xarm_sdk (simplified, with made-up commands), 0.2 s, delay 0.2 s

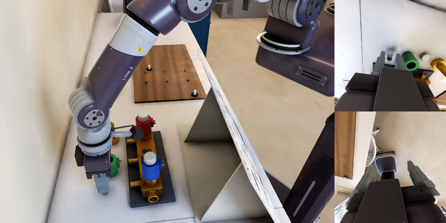R 453 -145 217, 0 0 -100, 0 -100 0, 94. L 152 692 46, 1 0 -100, 87 -50 0, 30. Base. Camera -235 828 571, 59 -51 -63, -64 -77 2
right.set_servo_cartesian([452.9, -145.1, 216.7, 179.9, 0.1, 0.0])
right.set_gripper_position(850)
left.set_servo_cartesian([152.5, 691.5, 45.8, 179.8, -0.3, 60.1])
left.set_gripper_position(274)
base.move(0.0, 0.0, 0.0)

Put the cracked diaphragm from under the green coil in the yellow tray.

right.set_servo_cartesian([452.8, -145.6, 216.8, 180.0, 0.1, 0.0])
left.set_servo_cartesian([154.1, 638.3, 122.2, 179.8, -0.2, 60.1])
left.set_gripper_position(219)
